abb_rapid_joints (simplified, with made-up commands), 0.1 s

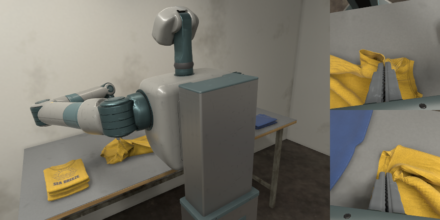R joints 73 31 -90 91 -77 97 -120, 499 -161 25, -52 1 -86, 1 100 0, 2. L joints 83 31 -86 100 104 -99 70, 510 129 133, -38 0 -93, 1 100 0, 2. Torso joints 701. Base. Camera -577 422 665, 83 -44 -34, -49 -87 -8
T_ROB_R: MoveAbsJ [73.4,31.5,-90.2,90.6,-77.4,96.7,-119.6], v10, fine, tool0;
T_ROB_R: g_MoveTo 1.9;
T_ROB_L: MoveAbsJ [82.5,30.8,-85.6,100.0,104.4,-99.4,70.1], v10, fine, tool0;
T_ROB_L: g_MoveTo 2.5;
Set_torso [701.3];
Set_base [0.0,0.0,0.0];

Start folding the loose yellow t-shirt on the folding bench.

T_ROB_R: MoveAbsJ [73.6,32.5,-90.2,93.3,-78.1,96.1,-117.9], v150, fine, tool0;
T_ROB_R: g_MoveTo 24.9;
T_ROB_L: MoveAbsJ [82.6,30.8,-85.6,100.1,104.4,-99.5,70.2], v10, fine, tool0;
T_ROB_L: g_MoveTo 0.5;
Set_base [0.2,0.0,0.0];
